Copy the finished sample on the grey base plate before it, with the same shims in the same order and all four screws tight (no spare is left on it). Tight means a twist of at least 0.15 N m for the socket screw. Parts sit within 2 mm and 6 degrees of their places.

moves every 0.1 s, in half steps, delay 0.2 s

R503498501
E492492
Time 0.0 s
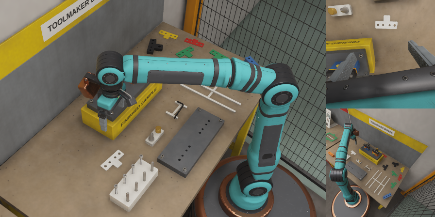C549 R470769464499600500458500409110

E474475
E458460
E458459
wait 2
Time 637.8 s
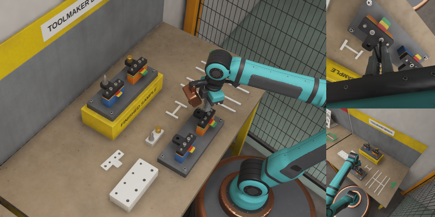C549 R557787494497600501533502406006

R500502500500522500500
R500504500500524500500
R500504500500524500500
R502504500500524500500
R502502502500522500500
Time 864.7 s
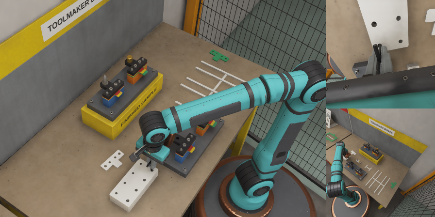C549 R506808441501600502417500555006

R503506501
R503506501
R503506501
hold
R502502499
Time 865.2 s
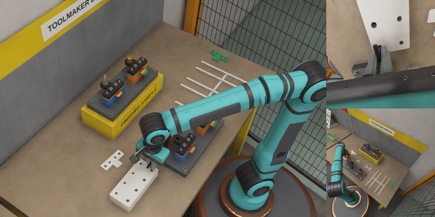C549 R506810441501600502417500555006

R502502499
R503502501
R501502502
R501504502
R503498501
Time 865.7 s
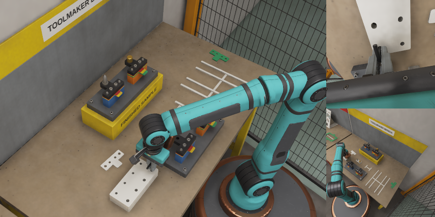C549 R506811441501600502417500555006

hold
hold
hold
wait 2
R501498502500500500519
hold
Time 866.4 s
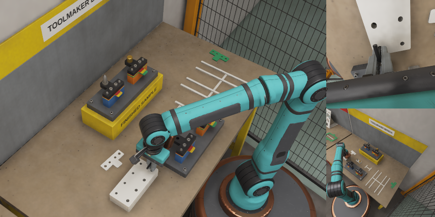C549 R506811441501600502417500555006

hold
hold
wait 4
R502486499
R503472498
R503454498
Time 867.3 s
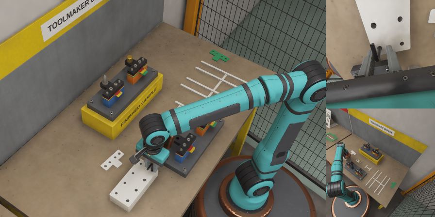C549 R506811441501600502417500555025

R503442498503500501500
R503436498506492501500
R508438497511482502500
R511454498517472504500
R513472499521466504500
